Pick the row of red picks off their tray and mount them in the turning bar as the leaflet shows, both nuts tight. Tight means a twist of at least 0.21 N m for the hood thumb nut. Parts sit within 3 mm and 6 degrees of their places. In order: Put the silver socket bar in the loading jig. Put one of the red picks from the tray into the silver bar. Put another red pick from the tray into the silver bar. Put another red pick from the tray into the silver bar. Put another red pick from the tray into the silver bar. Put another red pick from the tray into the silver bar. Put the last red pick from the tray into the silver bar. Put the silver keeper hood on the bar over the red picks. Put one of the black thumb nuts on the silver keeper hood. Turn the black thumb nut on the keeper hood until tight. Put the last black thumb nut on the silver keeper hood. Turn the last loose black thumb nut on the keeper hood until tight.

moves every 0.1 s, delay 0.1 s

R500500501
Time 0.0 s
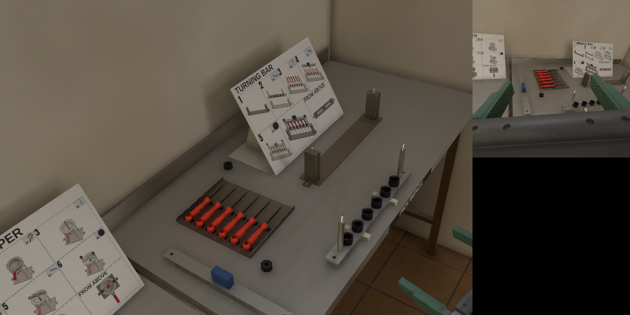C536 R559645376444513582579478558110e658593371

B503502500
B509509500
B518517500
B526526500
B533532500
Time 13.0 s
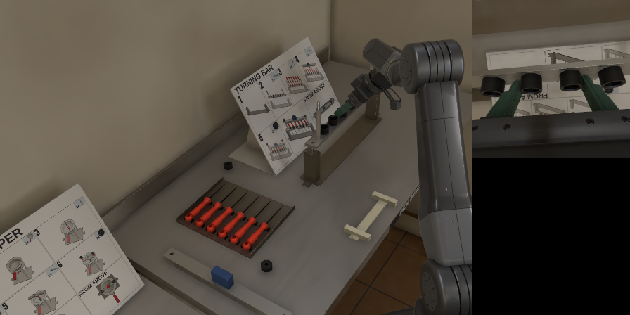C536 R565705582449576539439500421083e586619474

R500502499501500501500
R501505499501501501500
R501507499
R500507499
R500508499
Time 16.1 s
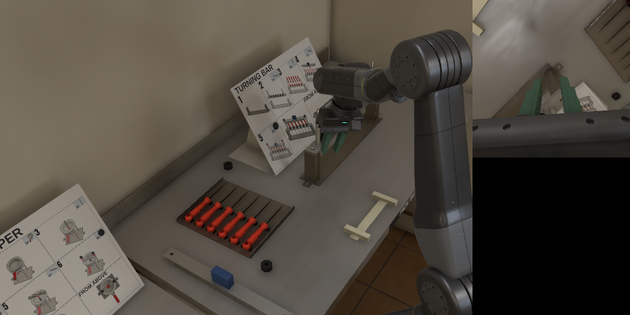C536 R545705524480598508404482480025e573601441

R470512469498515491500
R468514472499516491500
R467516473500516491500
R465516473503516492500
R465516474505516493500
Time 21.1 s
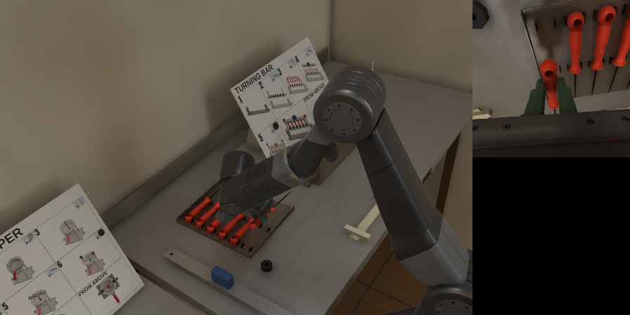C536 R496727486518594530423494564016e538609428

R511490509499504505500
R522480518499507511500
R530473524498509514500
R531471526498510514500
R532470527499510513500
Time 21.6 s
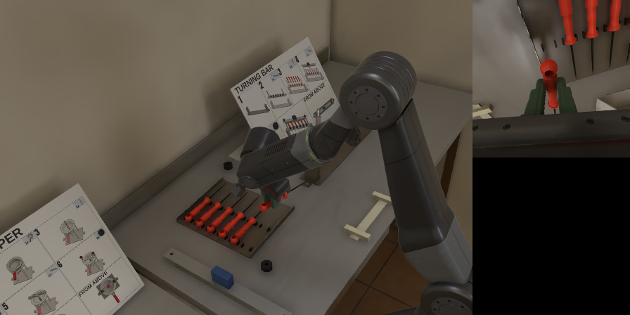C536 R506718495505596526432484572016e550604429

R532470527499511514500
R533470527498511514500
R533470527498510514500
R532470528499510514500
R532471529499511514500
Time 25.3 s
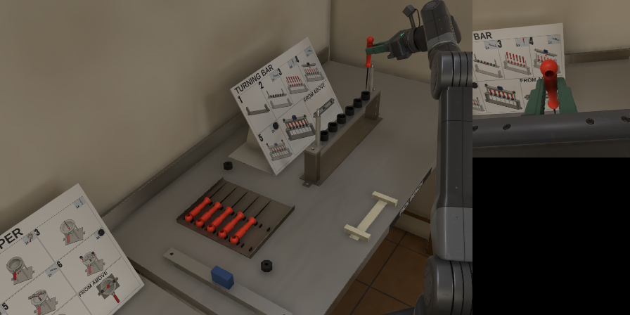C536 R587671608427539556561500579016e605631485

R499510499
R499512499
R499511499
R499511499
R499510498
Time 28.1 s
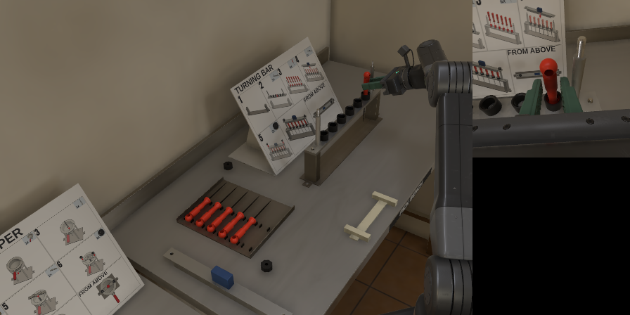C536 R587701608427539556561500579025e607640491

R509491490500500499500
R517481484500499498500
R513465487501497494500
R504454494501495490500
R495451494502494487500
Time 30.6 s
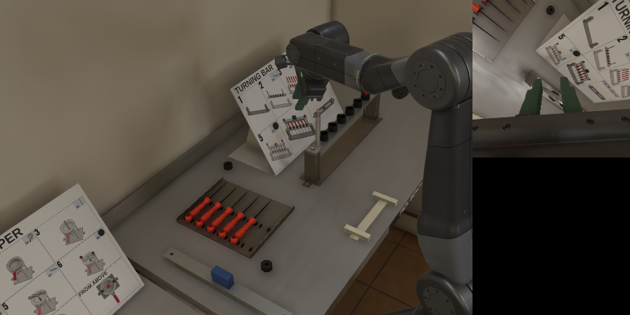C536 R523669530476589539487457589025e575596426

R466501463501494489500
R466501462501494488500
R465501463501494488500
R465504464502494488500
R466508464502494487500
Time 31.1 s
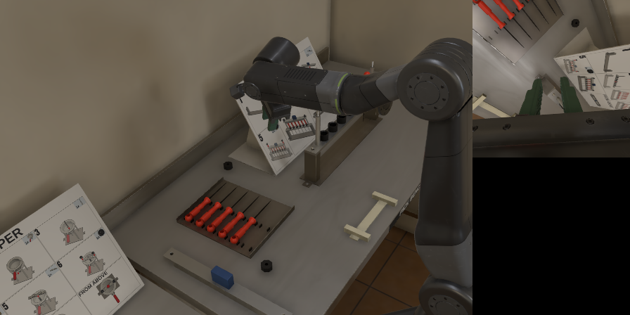C536 R504669509492591540468460585025e570596420

R467513464501493486500
R468518466501492486500
R471524470502492485500
R475529473502493484500
R479535476501492484500
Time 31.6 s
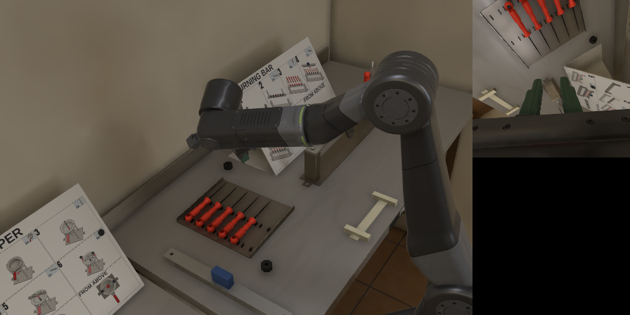C536 R486679490512589544446468578025e556599418

R482540480501492485500
R487544485502493485500
R491547489502493486500
R495549493502493487500
R498550496501493487500
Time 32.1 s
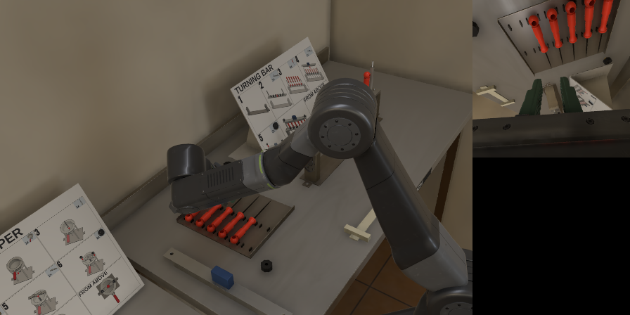C536 R478704482530581551428484568025e534609419

R500550498501494488500
R502548500501495489500
R502539500501495491500
R501528499501496494500
R501515499501498497500
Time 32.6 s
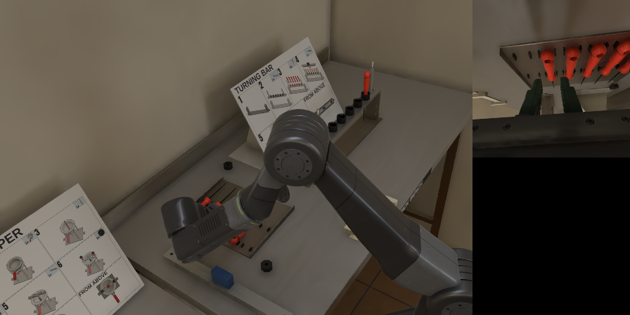C536 R478729481541572557420499560025e516624421

hold
hold
hold
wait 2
R502499500
R503499501
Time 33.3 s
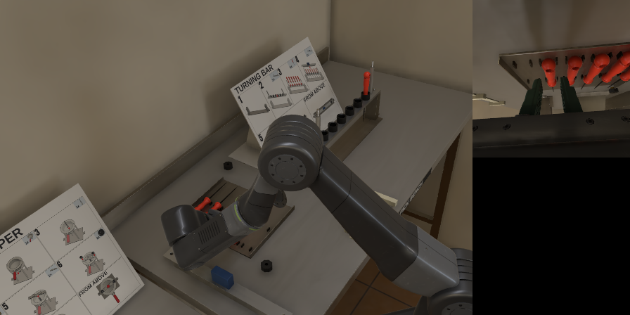C536 R478731481542570558419500559025e514626421

hold
hold
hold
R505506504
R509512509
R509513510
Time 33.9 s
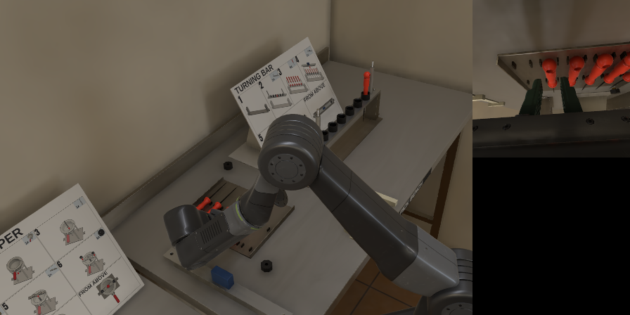C536 R479733482542570557419500559025e514626422

R507510508
R506509507
R506508506
R505505504
hold
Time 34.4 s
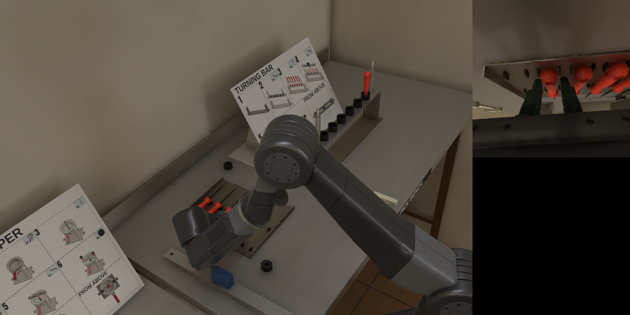C536 R482739487542570557419500559025e512629425

hold
R500499499500500500485
hold
R501499500
hold
hold
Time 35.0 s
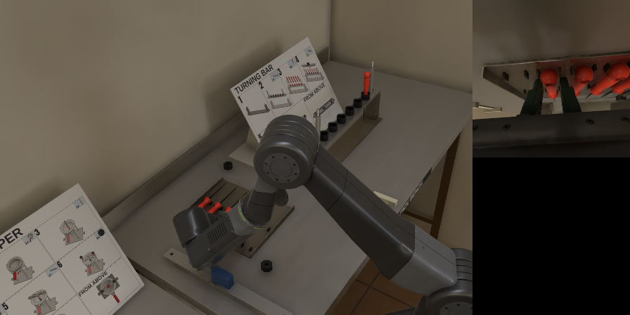C536 R483739487542570557419500559016e512629426

hold
R501497499500500500493
R501489499
R502481500
R506478503499502503500
R510478507499504505500
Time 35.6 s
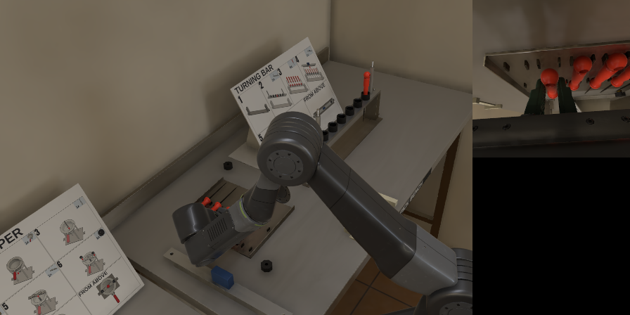C536 R483735487542570557419500559016e514627425

R513482508500504505500
R512487508500503505500
R508493505500502503500
R503497501500501501500
hold
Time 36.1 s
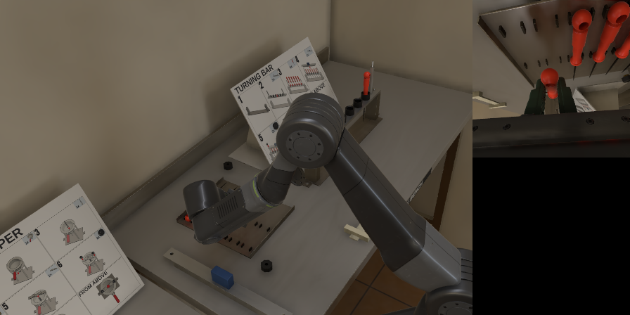C536 R488726491539575554423494564016e523620427

hold
R512490507499503505500
R523479516499507510500
R530472521498510513500
R532470521498510514500
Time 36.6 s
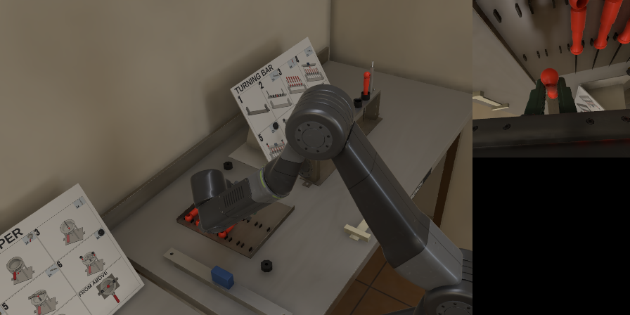C536 R493722494536578551427489568016e529615428

R533469522498510515500
R534470522499511515500
R533470523499511514500
R532469523498510514500
R533469523498510514500
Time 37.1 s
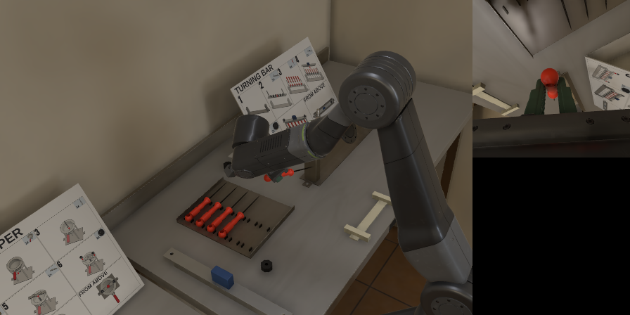C536 R510706507522588542448474581016e552603429

R533469523499511515500
R532471524499511515500
R531474526498510514500
R531476528498510514500
R530477530498511514500
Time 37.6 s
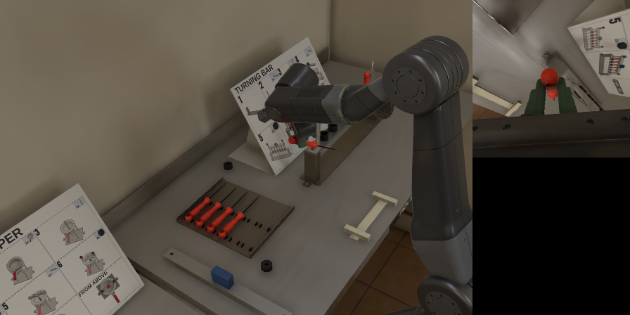C536 R527690521503593535474467591016e568598428

R530479531498511514500
R530481531499510514500
R530483532499510514500
R529484533499511515500
R528486535498511515500
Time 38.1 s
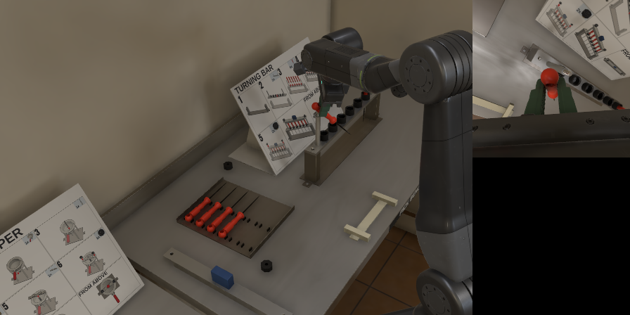C536 R544679539484593533502467594016e576598434

R527487536498510514500
R527489538499510514500
R528490539499511515500
R528492539499511515500
R527494540499510515500
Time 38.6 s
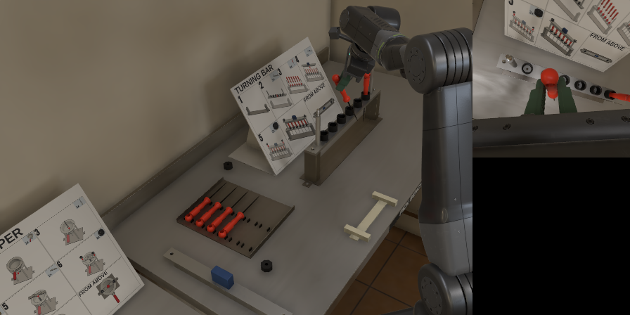C536 R559673561465587534530476592016e581603449

R526496541499510515500
R526497543498511515500
R526497544498511514500
R524497542499510514500
R520497534500508512500
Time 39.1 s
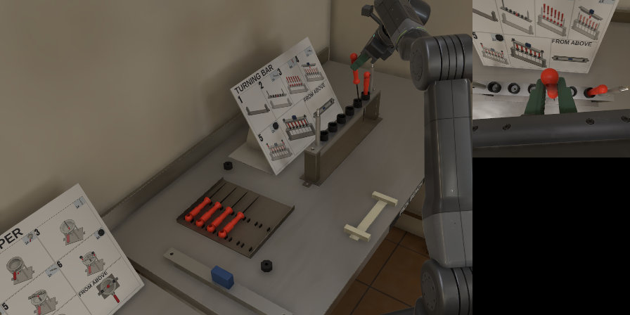C536 R573671585449577539553491585016e590615469

R515497525500506509500
R507498513500504505500
R501499503
hold
hold
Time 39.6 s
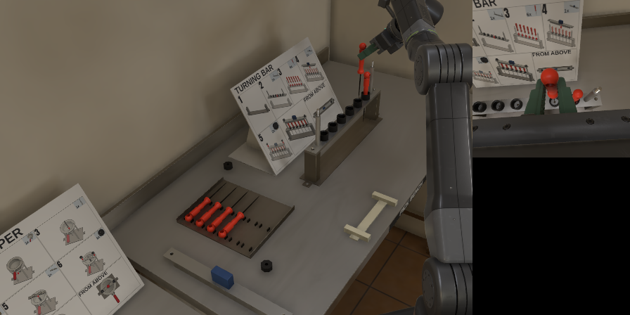C536 R580670597443570544561500579016e595623479

hold
hold
hold
R498499498
hold
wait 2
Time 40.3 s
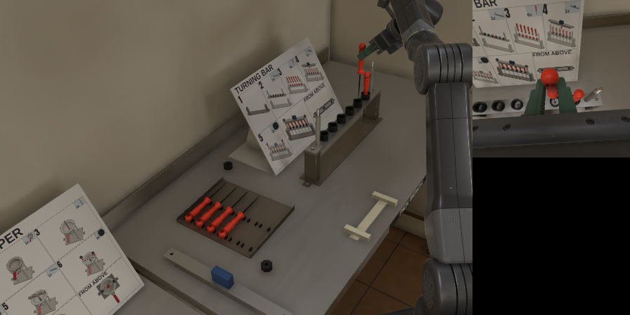C536 R579670597443570544561500579016e594623478

R500505499
R499510499
R499512500
R500512500
R500512499
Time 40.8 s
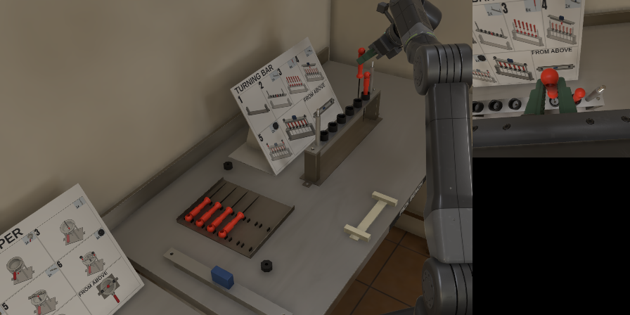C536 R579675597443570544561500579016e594624479

R500510498
R499505498
R499501499
hold
R500499499
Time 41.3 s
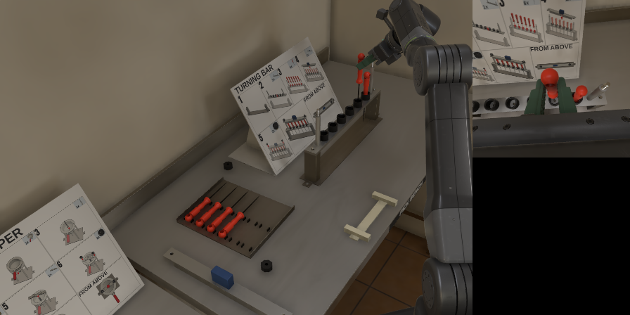C536 R579678597443570544561500579016e594624479

hold
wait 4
R500514499
R499529499
R499533499
R499529499
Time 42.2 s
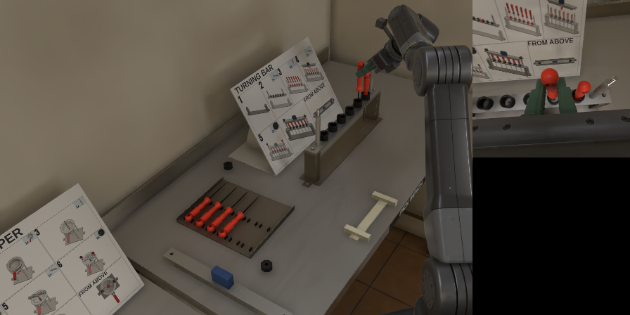C536 R579687597443570544561500579016e595625481

R500523499
R500518499
R499515498
R499516498
R499509500
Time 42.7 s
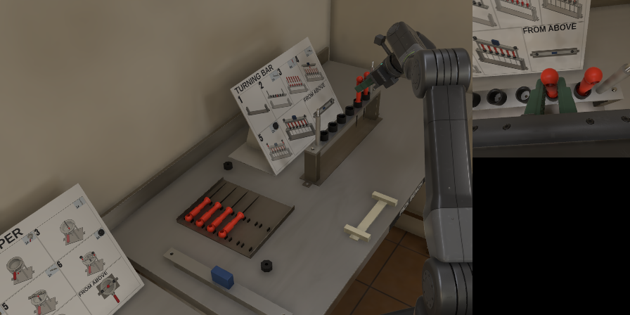C536 R579699597443570544561500579016e595628483

hold
hold
R500500499500500500515
R500500499500500500509
hold
hold
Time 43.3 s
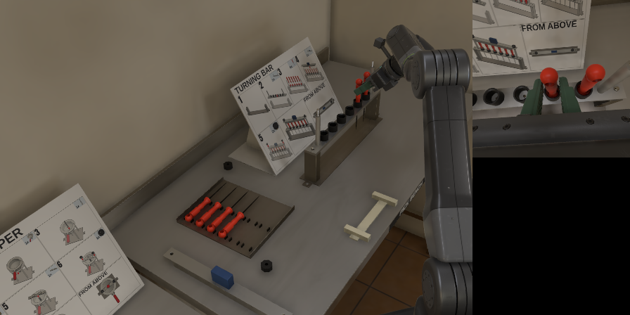C536 R579700597443570544561500579030e595629484

R503493494500499499500
R509482485499499499500
R505477475498496496500
R492480466496491492500
R480485462494489489500
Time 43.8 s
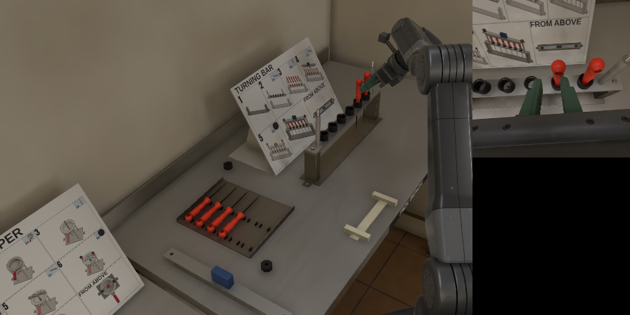C536 R581693589444573540557499582025e596624479

R477487460494488488500
R477487459494487487500
R477487460494487487500
R475487461494487488500
R475488461495488488500
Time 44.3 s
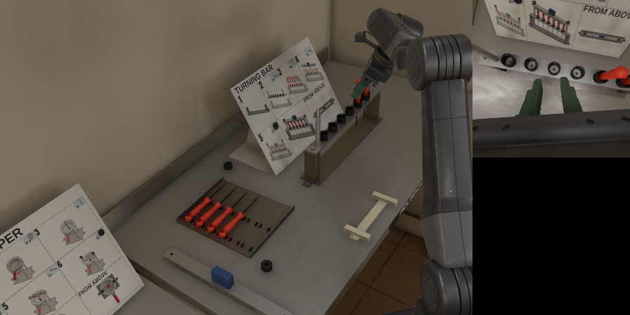C536 R569687568456588519536498593025e587613467

R474489462495488487500
R473489462495487487500
R472491464496487487500
R472493465497488487500
R471496466497488487500
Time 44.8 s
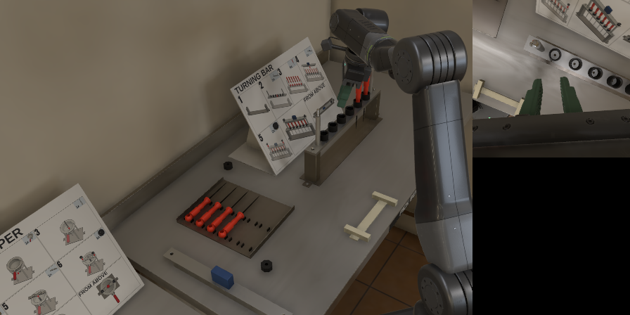C536 R555681548476597504513499599025e578607455

R470498467497487487500
R469501469498487487500
R467505471499488487500
R465509472500488487500
R464511473500488487500
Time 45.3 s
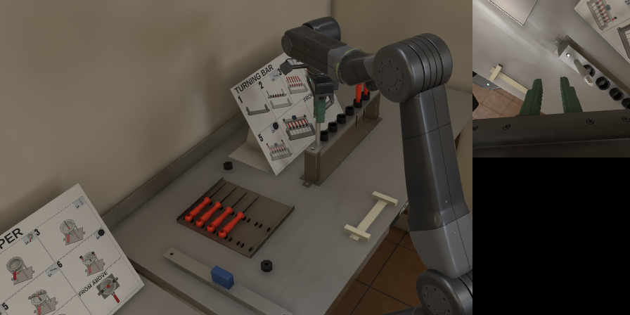C536 R538682530502600499489501599025e567604446

R463514474501488488500
R463516476502487488500
R463518476503487488500
R463520476504488489500
R464522476504488490500
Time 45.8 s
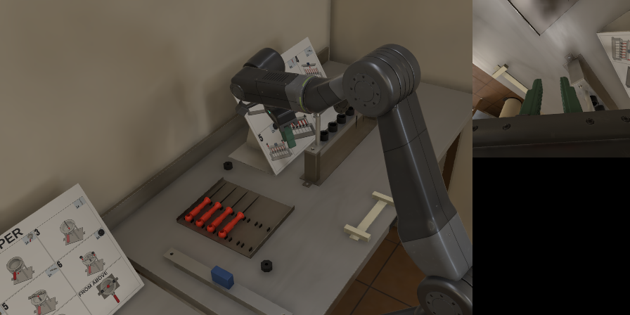C536 R517691517525597506466503594025e554606441

R465523476505488490500
R466526477506488490500
R466527478506488491500
R466527479507488491500
R467528478507487491500
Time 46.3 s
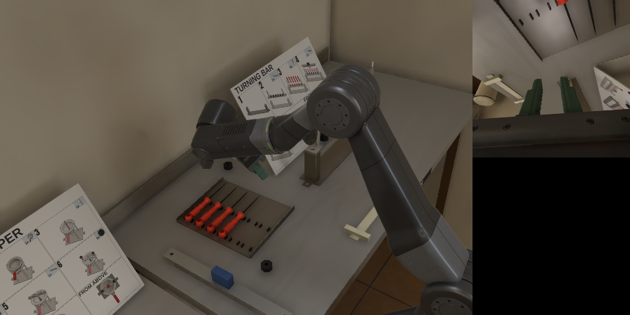C536 R497706504540588524446501584025e537612436

R469530478507487492500
R469530480508487493500
R469531480508487493500
R469531479508488493500
R472528482507489494500
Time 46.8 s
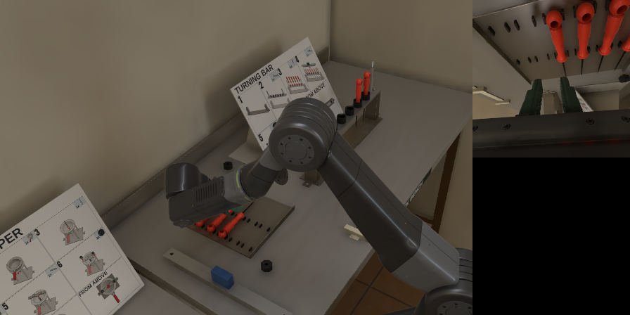C536 R479723492544576547427500568025e519623429

R478522486506491495500
R487513491504494497500
R495505496
hold
hold
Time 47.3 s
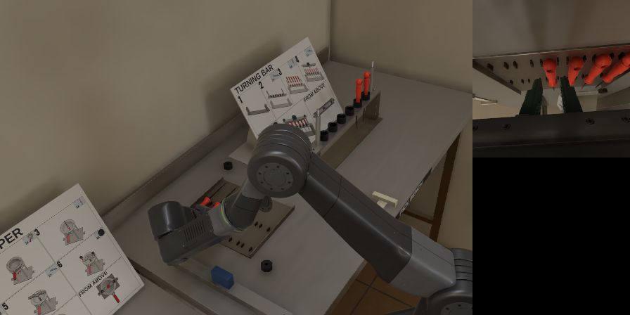C536 R470731487543569558419500559025e509632424

hold
hold
R502499500
hold
R502499500
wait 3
R505506505
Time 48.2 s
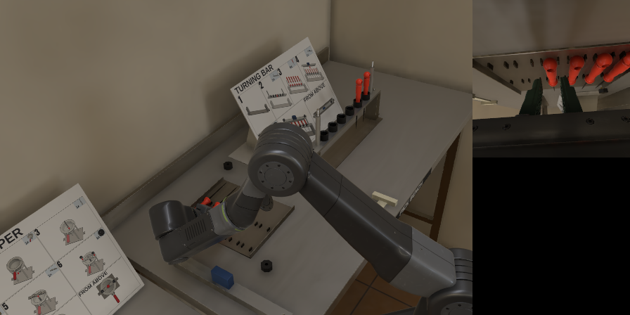C536 R470731487543569558419500559025e509632424

R509512509
R509512510
R507509508
R507508507
R506508506
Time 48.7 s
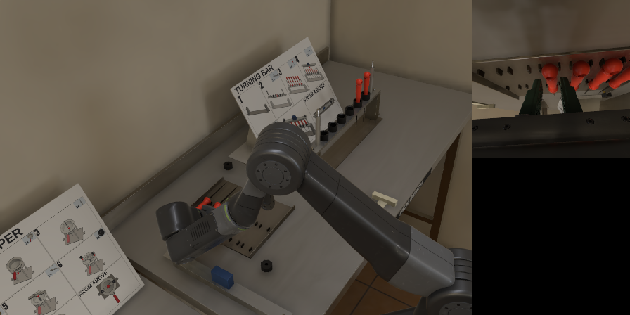C536 R473736491543569558419500559025e509634427

R504505504
hold
hold
R500498499500500500486
hold
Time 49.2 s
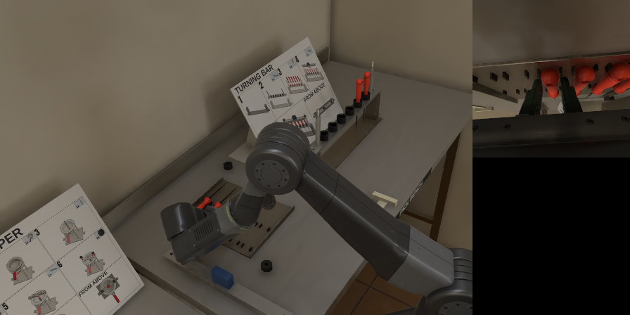C536 R475739493543569558419500559025e508635429

hold
hold
R501498500
R502490500
R503481500500500501492
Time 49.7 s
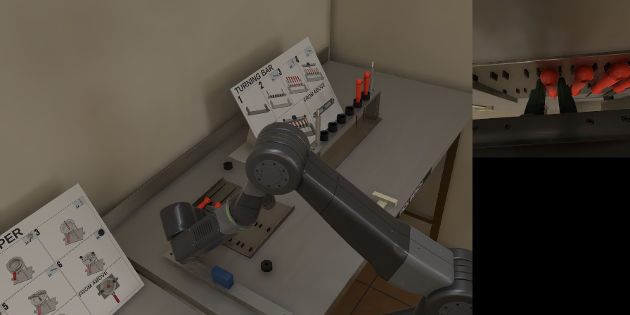C536 R475738493543569558419500559016e508635429

R507478502499502502500
R511478505498505503500
R514482506498507504500
R513486505498507504500
R508492503
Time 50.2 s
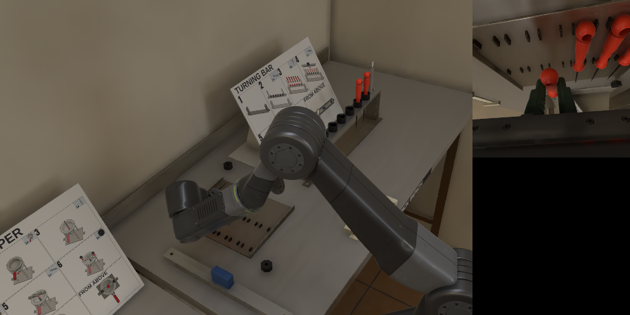C536 R479728495543573553424498565016e515627429

hold
R501499500500500500500
R501499499
R503497500500501501500
R511488505500504505500
R521478512499507510500
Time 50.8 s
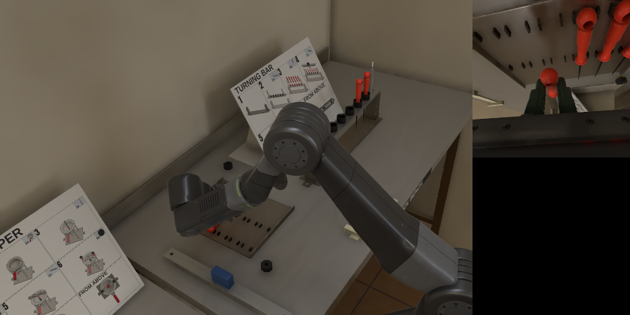C536 R481726496544574551426497567016e517625430

R529470515498509513500
R531467516499510514500
R531466516499510514500
R530466517499510514500
R530465517499511515500
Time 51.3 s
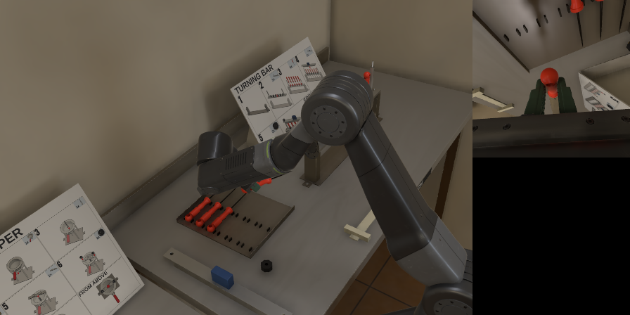C536 R495711504532585542440484579016e537611432

R531465517499511515500
R531465517499510514500
R531466517499510514500
R531468519499511514500
R531470521499511514500
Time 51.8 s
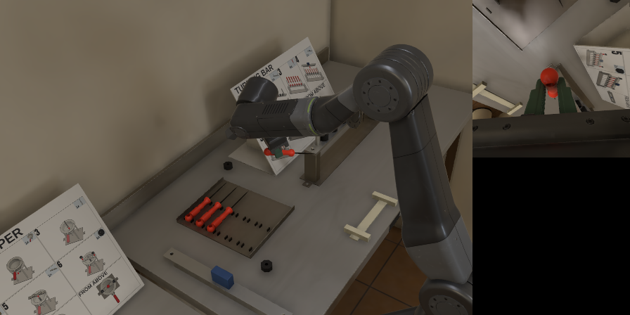C536 R512692515515593535464472589016e558601430

R530472522499510515500
R529474523499510515500
R529477525499511514500
R529480527499511514500
R529482528499510514500
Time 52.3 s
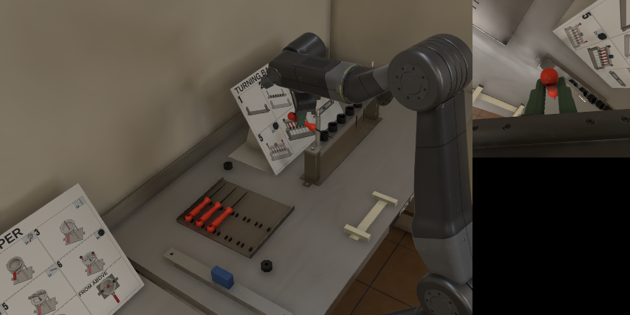C536 R528677528495595531492469595016e570598430

R529484529499510515500
R528486530499510515500
R528488531499510514500
R528490533499511514500
R528493534499511515500
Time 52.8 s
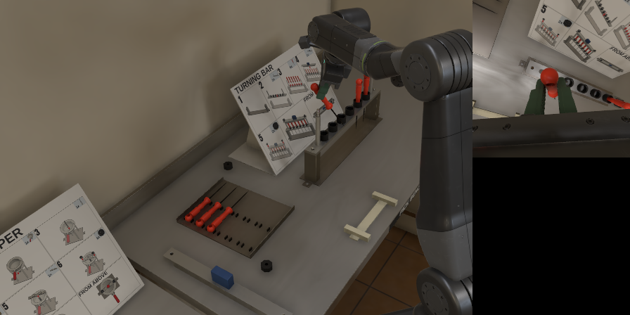C536 R543669545474591531519473594016e577599437

R528495535499510515500
R527497537499510514500
R527500538499511514500
R527502539499511515500
R528504540500511515500
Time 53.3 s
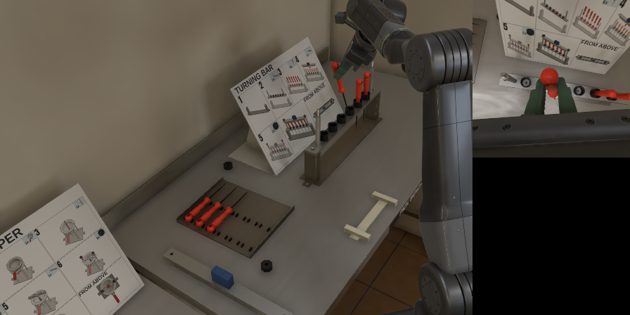C536 R558667566457583535544485589016e582605452

R527506540500510514500
R522505533500508512500
R516503523500506509500
R508500511500504504500
hold
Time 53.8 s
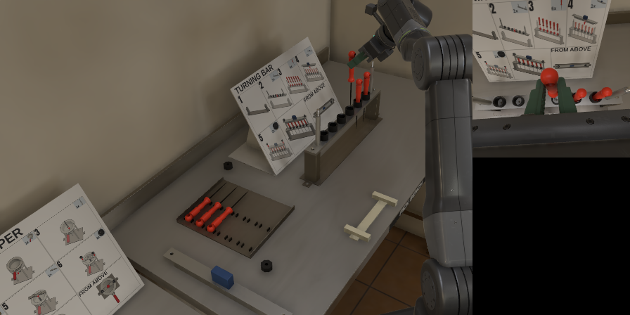C536 R570670586444572542560499580016e590614468

hold
hold
R500499499
hold
R499499499500500501500
hold
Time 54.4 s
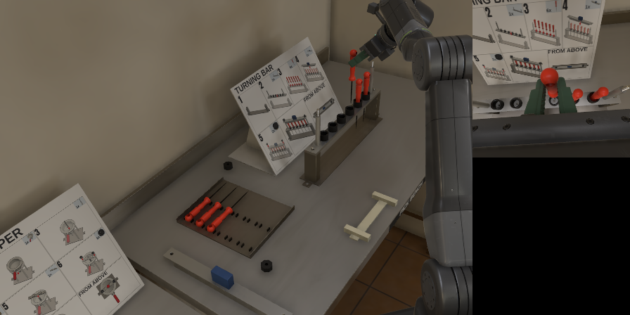C536 R571670586445571543561500579016e590615469

hold
hold
R499505498
R499510498
R499512498
R500511498
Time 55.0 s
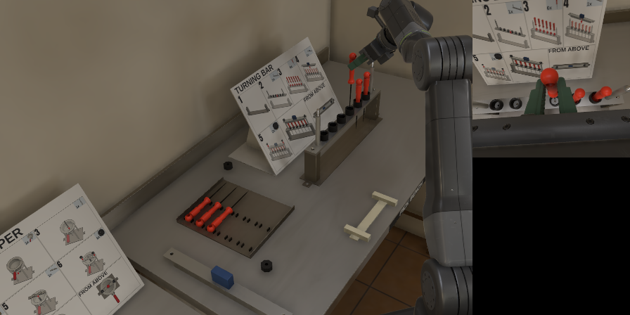C536 R571673586444571543561500579016e590615469

R500511498
R500511498
hold
R500501499
hold
